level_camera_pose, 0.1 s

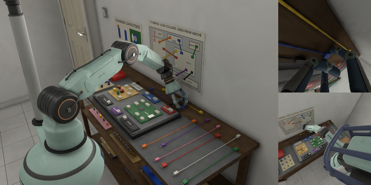R 182 748 1141, 35 85 -40, 55 -53 -64, 36, tips 0 29 102, 21 12 147, -21 12 147. Base. Camera 758, -4 49 87, 100 8 0
R546687535535585460555447436036t500500500i500500500m500500500 B500500500

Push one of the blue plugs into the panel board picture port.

R546688535535585460555447436036t500500499i500500501m499500501
